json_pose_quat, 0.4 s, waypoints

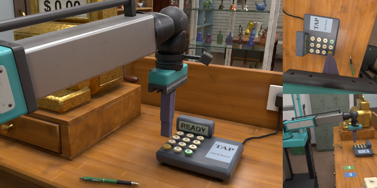R 224 750 90, 0 0 -100, 0 -100 0, 0. Camera 502 98 413, -45 84 -30, 88 48 2
{"arm": {"position": [0.224, 0.750, 0.090], "rotation": [0.002, -1.000, 0.000, 0.001], "gripper": 0.000}}

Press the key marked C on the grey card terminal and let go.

{"arm": {"position": [0.225, 0.750, 0.085], "rotation": [0.001, -1.000, 0.000, 0.001], "gripper": 0.001}}
